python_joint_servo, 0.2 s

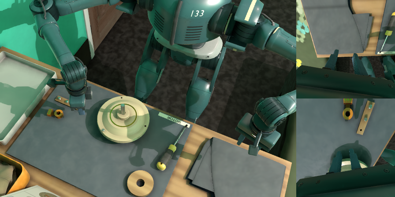R joints 83 47 -85 102 -95 90 -63, 465 -208 103, 1 0 -100, -88 -48 0, 22. L joints 104 75 -95 110 -83 97 -159, 401 363 191, 0 0 -100, -26 -97 0, 40. Torso joints 331. Base. Camera 938 228 1104, -51 -20 -83, -42 91 4
right.servo_j([1.449, 0.820, -1.492, 1.781, -1.659, 1.576, -1.108])
right.gripper.move(0.022)
left.servo_j([1.816, 1.301, -1.650, 1.925, -1.450, 1.695, -2.772])
left.gripper.move(0.040)
torso.move(0.331)
base.move(0.000, 0.000, 0.000)

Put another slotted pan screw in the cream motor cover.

right.servo_j([1.414, 0.955, -1.492, 1.829, -1.667, 1.549, -1.129])
left.servo_j([1.817, 1.301, -1.650, 1.926, -1.451, 1.696, -2.771])
